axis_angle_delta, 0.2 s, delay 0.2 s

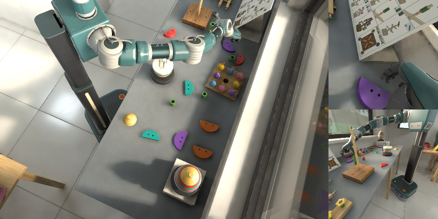R 765 -178 853, 0 0 -100, 99 -11 0, 68, tips 15 6 124, 24 88 125, 6 89 125, -10 40 66, -21 39 60. Base. Camera -86 -751 2061, 23 30 -93, 85 -52 4

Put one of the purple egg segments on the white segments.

position: 0.1 -0.1 -0.9; rotation: -0.13 0.48 0.87 1.2; gripper: 6.8; thumb: 0.0 0.0 0.0; index: 0.0 0.0 0.0; middle: 0.0 0.0 0.0; ring: 0.0 0.0 0.0; little: 0.0 0.0 0.0
base: 0.0 0.0 0.0
